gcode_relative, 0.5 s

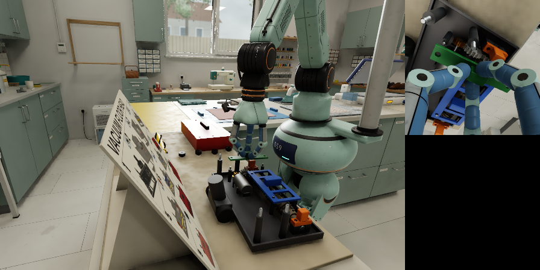R 393 216 110, 1 0 -100, -100 8 -1, 10, tips 0 -11 145, 12 7 146, -13 7 146. Base. Camera 690 705 353, -30 -90 -33, -95 31 2

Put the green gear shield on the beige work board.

G91 G1 X-0.5 Y-0.2 Z17.7 A0.0 B0.0 C0.0 S0.0
M100 (middle) 0.0 1.0 0.0
